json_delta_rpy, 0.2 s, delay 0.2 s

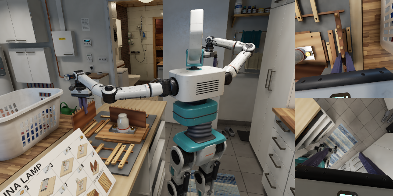R 350 -368 319, 0 0 -100, 0 -100 0, 128. L 377 677 145, 0 0 -100, 60 80 0, 14. Base. Camera -895 761 647, 86 -38 -33, -42 -91 -3

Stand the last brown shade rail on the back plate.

{"left": {"position": {"x": -47.4, "y": -21.1, "z": 4.1}, "rotation": {"roll": -0.1, "pitch": 0.0, "yaw": 9.3}, "grip": 0.00}}
